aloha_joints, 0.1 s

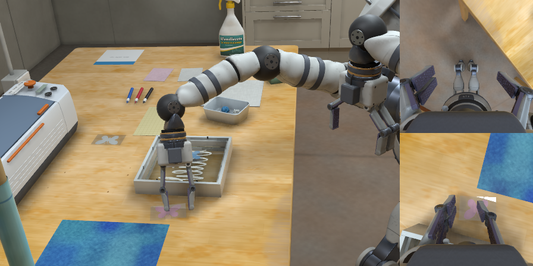R joints 152 25 14 48 2 -63 -78, 626 -291 27, 25 38 -89, 87 -49 3, 46. L joints 158 11 101 86 125 108 -96, 343 -1 218, 0 0 -100, 0 -100 0, 120. Torso joints 291. Camera 1111 598 773, -47 -74 -48, -82 57 -8
[2.750, 0.186, 1.768, 1.493, 2.190, 1.881, -1.671, 1.00, 2.648, 0.431, 0.245, 0.844, 0.028, -1.103, -1.357, 0.38, 0.291]

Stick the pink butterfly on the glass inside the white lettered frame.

[2.748, 0.181, 1.766, 1.484, 2.188, 1.883, -1.676, 1.00, 2.579, 0.420, 0.260, 0.743, 0.037, -1.144, -1.370, 0.38, 0.290]
